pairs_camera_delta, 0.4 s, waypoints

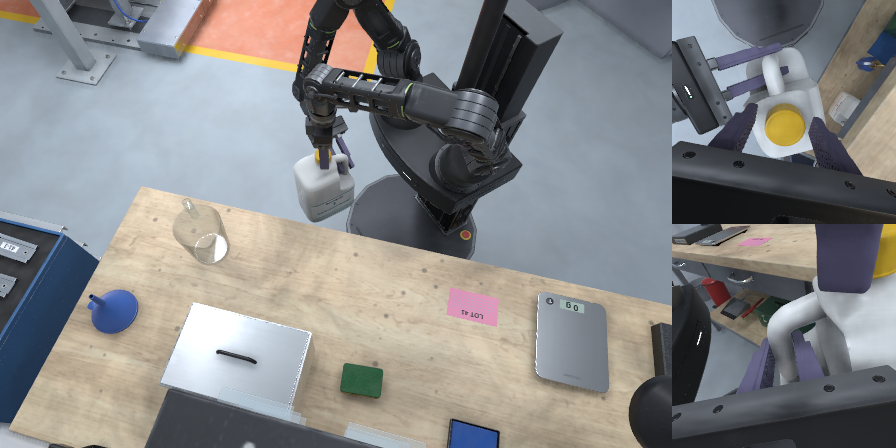R 30 -173 1297, 46 89 3, -86 45 -23, 24. L -31 -195 1198, 1 47 88, -1 88 -47, 66. Camera 1983, 0 -46 -89

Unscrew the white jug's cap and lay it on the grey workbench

R: position x=-1 y=-1 z=-2 rotation rx=-0.9 ry=-1.0 rz=+0.5 grip=-24 | L: position x=+0 y=+0 z=+0 rotation rx=+0.0 ry=-0.1 rz=+0.1
